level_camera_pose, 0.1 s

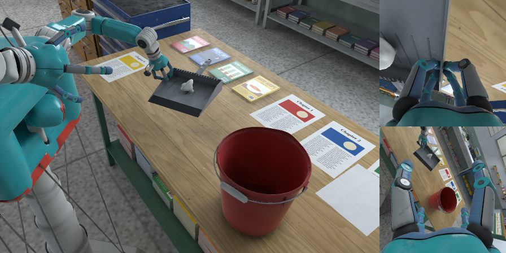R -226 339 581, 44 44 78, 89 -8 -45, 126, tips 0 -73 123, 72 0 123, 0 72 123, -72 0 123. L -103 785 1225, 32 94 10, -89 34 -30, 3, tips 0 8 119, 7 0 119, 0 -9 119, -8 0 119. Camera 964, 0 66 75, 100 0 0
R444585395544544578589492455126t500500500i500500500m500500500r500500500 L474696556532594510411534470003t500500500i500500500m500500500r500500500

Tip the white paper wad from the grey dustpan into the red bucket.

L476690554533594509411534469000t500481486i470498471m499532468r532498468
